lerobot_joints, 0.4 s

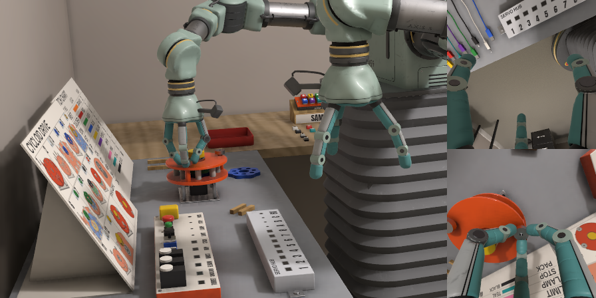R joints 100 7 -113 72 -99 87 -160, 564 -10 103, 0 0 -100, 96 28 0, 18, tips 0 -17 145, 14 9 145, -14 9 145. L joints 120 83 -108 104 -128 125 -113, 378 509 209, 0 0 -100, 0 -100 0, 142, tips 0 82 147, 71 -41 147, -71 -41 147. Torso joints 322. Base. Camera 780 1525 494, -19 -95 -23, -98 21 -6
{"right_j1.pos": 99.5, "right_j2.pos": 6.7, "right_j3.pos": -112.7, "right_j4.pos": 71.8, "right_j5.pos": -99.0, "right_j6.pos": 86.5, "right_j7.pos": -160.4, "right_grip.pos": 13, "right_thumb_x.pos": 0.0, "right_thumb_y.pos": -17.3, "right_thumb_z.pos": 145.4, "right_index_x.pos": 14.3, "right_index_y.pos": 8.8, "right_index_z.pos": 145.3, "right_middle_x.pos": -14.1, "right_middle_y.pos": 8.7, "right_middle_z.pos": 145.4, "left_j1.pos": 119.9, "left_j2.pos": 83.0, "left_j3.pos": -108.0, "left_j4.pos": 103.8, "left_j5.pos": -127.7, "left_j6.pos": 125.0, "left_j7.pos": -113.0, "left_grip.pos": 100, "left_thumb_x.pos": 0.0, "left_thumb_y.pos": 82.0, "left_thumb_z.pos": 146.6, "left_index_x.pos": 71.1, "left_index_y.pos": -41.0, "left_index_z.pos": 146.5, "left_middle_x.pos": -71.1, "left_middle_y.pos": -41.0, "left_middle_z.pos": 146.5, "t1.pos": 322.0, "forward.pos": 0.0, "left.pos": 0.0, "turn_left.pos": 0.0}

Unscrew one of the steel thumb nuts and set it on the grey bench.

{"right_j1.pos": 99.9, "right_j2.pos": 6.8, "right_j3.pos": -112.6, "right_j4.pos": 71.9, "right_j5.pos": -98.8, "right_j6.pos": 86.9, "right_j7.pos": -160.5, "right_grip.pos": 3, "right_thumb_x.pos": 0.0, "right_thumb_y.pos": -17.3, "right_thumb_z.pos": 146.3, "right_index_x.pos": 13.6, "right_index_y.pos": 8.4, "right_index_z.pos": 145.4, "right_middle_x.pos": -14.0, "right_middle_y.pos": 7.8, "right_middle_z.pos": 145.3, "left_j1.pos": 119.9, "left_j2.pos": 83.0, "left_j3.pos": -108.0, "left_j4.pos": 103.8, "left_j5.pos": -127.7, "left_j6.pos": 125.0, "left_j7.pos": -113.0, "left_grip.pos": 100, "left_thumb_x.pos": 0.0, "left_thumb_y.pos": 82.0, "left_thumb_z.pos": 146.6, "left_index_x.pos": 71.1, "left_index_y.pos": -41.1, "left_index_z.pos": 146.5, "left_middle_x.pos": -71.1, "left_middle_y.pos": -41.0, "left_middle_z.pos": 146.5, "t1.pos": 322.0, "forward.pos": 0.1, "left.pos": 0.1, "turn_left.pos": 0.0}
